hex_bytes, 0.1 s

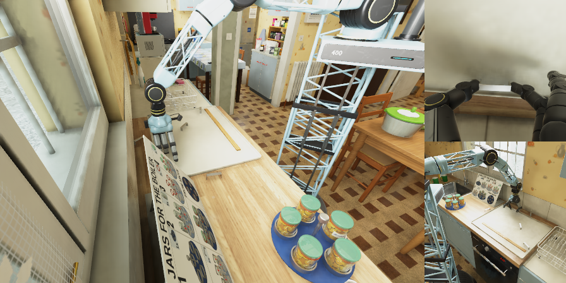R -221 545 729, 0 100 0, 39 0 -92, 58, tips 0 -42 169, 30 111 167, 0 39 170, -30 111 167. Camera 589, 1 57 82, 100 -2 0

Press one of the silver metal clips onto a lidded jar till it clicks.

7FB7F87F2800800800B7C8008008008007E08178008008008007DD818
